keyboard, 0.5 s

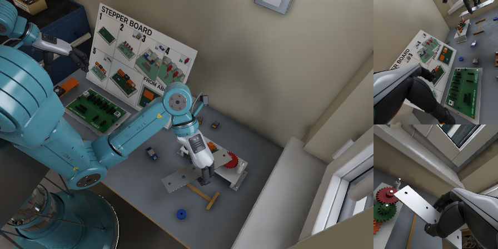R 77 646 312, 0 100 -1, 51 -1 -86, 40, tips 15 21 124, 22 75 125, 4 76 125. L -346 606 625, 0 100 0, -95 0 -31, 96, tips 15 12 123, 21 -106 124, 4 -106 125. Base. Camera 786, 6 81 58, 100 -7 0

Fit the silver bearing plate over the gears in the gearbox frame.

R> d14 f1 w17 q21 x15
